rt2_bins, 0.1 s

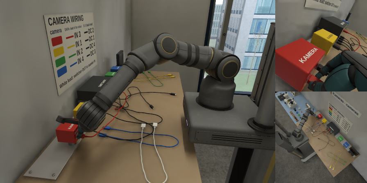R 564 209 68, 41 -3 -91, 7 -99 7, 3, tips 17 29 104, 14 52 106, 6 37 53. Base. Camera 280 740 495, 13 -90 -41, -99 -14 1

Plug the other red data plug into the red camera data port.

0 128 128 128 128 128 128 239 128 127 128 128 128 128 128 128 128 128 128 128
